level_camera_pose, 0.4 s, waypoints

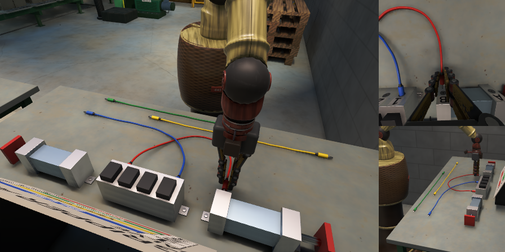R 104 463 360, 0 100 0, 95 0 -31, 12. Camera 518, 1 63 78, 100 -2 0
R526616340500600500595500469012

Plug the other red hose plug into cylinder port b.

R526616339500600500595500469000
